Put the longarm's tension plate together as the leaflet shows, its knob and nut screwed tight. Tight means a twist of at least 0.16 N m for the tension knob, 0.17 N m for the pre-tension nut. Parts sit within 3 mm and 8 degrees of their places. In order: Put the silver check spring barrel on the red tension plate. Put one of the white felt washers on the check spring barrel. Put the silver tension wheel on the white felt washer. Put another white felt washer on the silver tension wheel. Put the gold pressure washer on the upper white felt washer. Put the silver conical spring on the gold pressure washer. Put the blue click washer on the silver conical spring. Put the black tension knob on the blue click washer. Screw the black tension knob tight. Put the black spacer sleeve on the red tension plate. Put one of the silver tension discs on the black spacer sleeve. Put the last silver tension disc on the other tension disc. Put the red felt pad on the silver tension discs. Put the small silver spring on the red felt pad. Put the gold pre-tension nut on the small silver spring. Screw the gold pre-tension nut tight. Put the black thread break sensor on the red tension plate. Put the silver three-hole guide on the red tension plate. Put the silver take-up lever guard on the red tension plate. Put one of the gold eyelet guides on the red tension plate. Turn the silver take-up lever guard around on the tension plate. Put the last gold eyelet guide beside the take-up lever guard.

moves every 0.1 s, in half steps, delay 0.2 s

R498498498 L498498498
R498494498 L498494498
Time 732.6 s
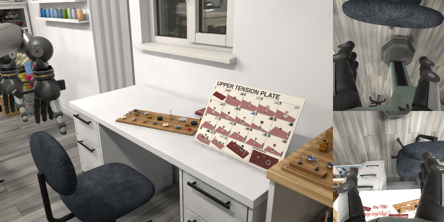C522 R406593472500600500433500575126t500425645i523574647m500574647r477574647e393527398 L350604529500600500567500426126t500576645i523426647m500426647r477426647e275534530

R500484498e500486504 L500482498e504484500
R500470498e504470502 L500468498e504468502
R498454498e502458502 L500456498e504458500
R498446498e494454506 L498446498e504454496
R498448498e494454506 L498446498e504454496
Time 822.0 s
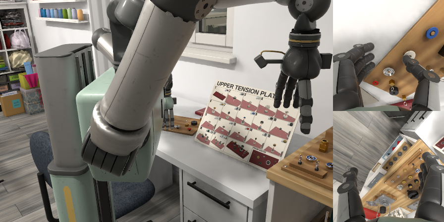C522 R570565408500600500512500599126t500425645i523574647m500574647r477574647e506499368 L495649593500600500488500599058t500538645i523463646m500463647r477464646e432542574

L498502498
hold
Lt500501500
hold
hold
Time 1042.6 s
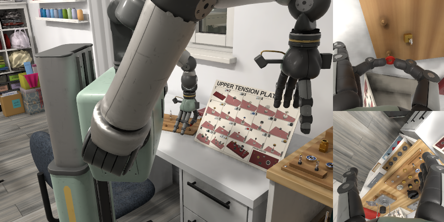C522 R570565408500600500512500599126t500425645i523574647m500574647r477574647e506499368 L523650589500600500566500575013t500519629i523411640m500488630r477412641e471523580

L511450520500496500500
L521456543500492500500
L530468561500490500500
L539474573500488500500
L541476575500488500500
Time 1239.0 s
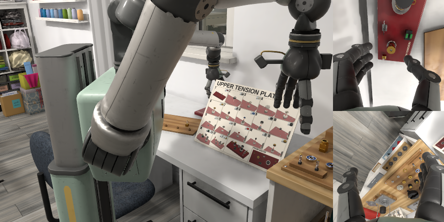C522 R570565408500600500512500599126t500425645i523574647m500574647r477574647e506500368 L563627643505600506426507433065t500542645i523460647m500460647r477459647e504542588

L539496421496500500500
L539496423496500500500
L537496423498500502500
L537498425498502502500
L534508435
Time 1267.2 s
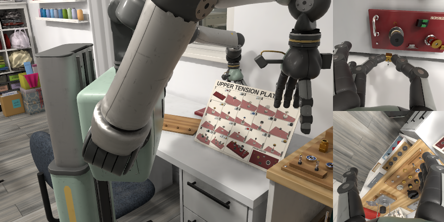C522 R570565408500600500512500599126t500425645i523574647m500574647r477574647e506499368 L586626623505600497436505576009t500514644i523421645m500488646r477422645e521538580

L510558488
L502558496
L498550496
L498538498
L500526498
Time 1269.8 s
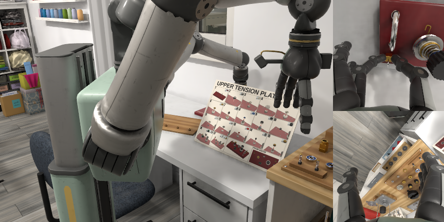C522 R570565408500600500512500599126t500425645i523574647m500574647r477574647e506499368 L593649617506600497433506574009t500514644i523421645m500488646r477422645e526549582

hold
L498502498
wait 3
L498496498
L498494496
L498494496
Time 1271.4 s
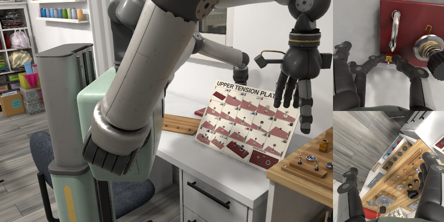C522 R570565408500600500512500599126t500425645i523574647m500574647r477574647e506499368 L593649617506600497433506574012t500516645i523421645m500487646r477422645e526549582

Lt500504499i500498499m500495500r500498499
Lt500508500i500488494m500493501r500488494
Li500486492m500493501r500483491
Lt500504500i500486492r500484490
Lt500501500i500487491r500489492
Li500490493r500496496
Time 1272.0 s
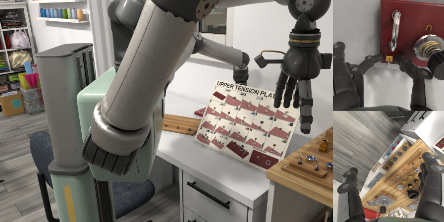C522 R570565408500600500512500599126t500425645i523574647m500574647r477574647e506499368 L593649617506600497433506574026t500523645i523410639m500480646r477408638e526549582

Lm500499500r500496496
Li500497497r500496497
hold
Li500497497
Lr500496496
L498492498r500496496
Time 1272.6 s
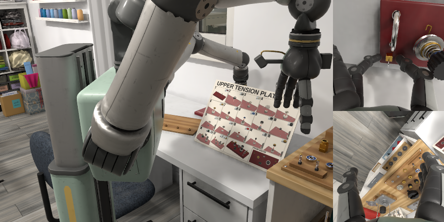C522 R570565408500600500512500599126t500425645i523574647m500574647r477574647e506499368 L593649617506600497433506574028t500524645i523400632m500478647r477403634e526549582

L498486498
L496474498r500498498
L496462498
L498448498
L498436498r500498498
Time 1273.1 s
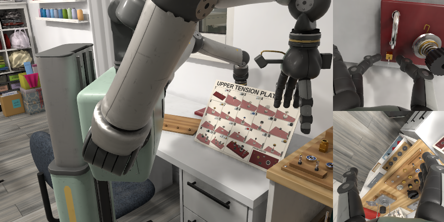C522 R570565408500600500512500599126t500425645i523574647m500574647r477574647e506499368 L593647617506600497433506574028t500524645i523400632m500478647r477402633e525547582

L498426496
L500416496r500497497
L500430496
L500466498r500495496
L498492500
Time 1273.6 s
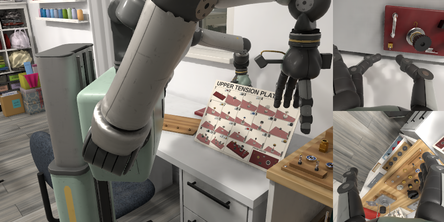C522 R570565408500600500512500599126t500425645i523574647m500574647r477574647e506499368 L593629617506600497433506574028t500524645i523400632m500478647r477405636e524539579

Lr500495496
Lr500496496
L490486500t500504500m500496500r500497497
L480462509t500507500m500493500r500497497
L465454521502500502500t500510500m500490500r500497498
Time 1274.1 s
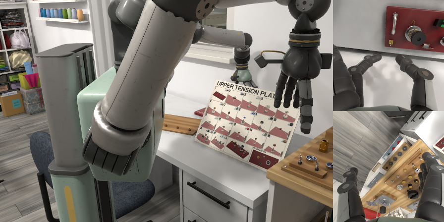C522 R570565408500600500512500599126t500425645i523574647m500574647r477574647e506499368 L593625617506600497433506574028t500524645i523400632m500478647r477400632e524537577

L447466534502500504500t500511500m500489500
L433480540502500504500t500512500m500488500r500497497
L427486543502500504500t500513500m500488500
L423486539502500506500t500513500m500488500
L423486539502500506500t500513500m500488500
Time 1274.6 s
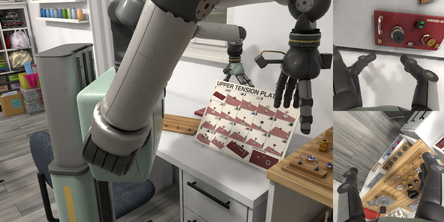C522 R570565408500600500512500599126t500425645i523574647m500574647r477574647e506499368 L583617624504600498433504574053t500536645i523400631m500465647r477399630e518533579

L421488531502500504500t500513500m500488500
L419492519t500512500m500489500
L414494509t500512500m500489500e434478506
L414494501500500502500t500512500m500489500
L416494493t500512500m500489500
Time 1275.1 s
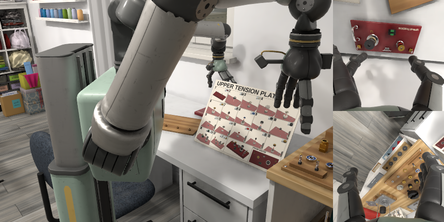C522 R570565408500600500512500599126t500425645i523574647m500574647r477574647e506499368 L562615633501600500433501575089t500554645i523400631m500447647r477398629e505531583

L424498491t500511500m500489500
L432498494t500511500m500490500
L444496498
L458496499m500497500
L472498499
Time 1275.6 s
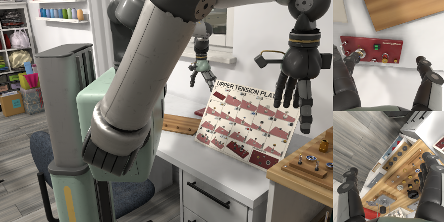C522 R570565408500600500512500599126t500425645i523574647m500574647r477574647e506500368 L541614633501600500433501575125t500571645i523400631m500429647r477398629e485526583

L482498499
hold
hold
hold
hold
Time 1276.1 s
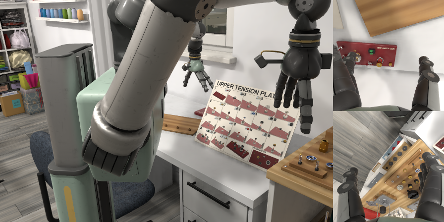C522 R570565408500600500512500599126t500425645i523574647m500574647r477574647e506500368 L534614633500600500433500575126t500575645i523400631m500426647r477398629e479526583

hold
hold
hold
hold
hold
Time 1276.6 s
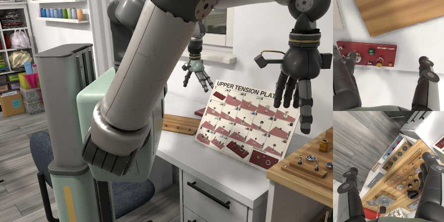C522 R570565408500600500512500599126t500425645i523574647m500574647r477574647e506500368 L534614633500600500433500575126t500575645i523400631m500426647r477398629e480526583

hold
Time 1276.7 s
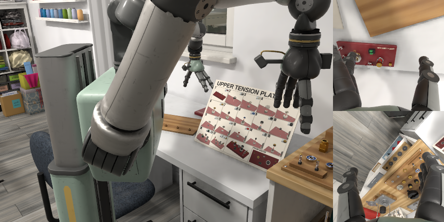C522 R570565408500600500512500599126t500425645i523574647m500574647r477574647e506500368 L534614633500600500433500575126t500575645i523400631m500426647r477398629e480526583

Li500497497
done
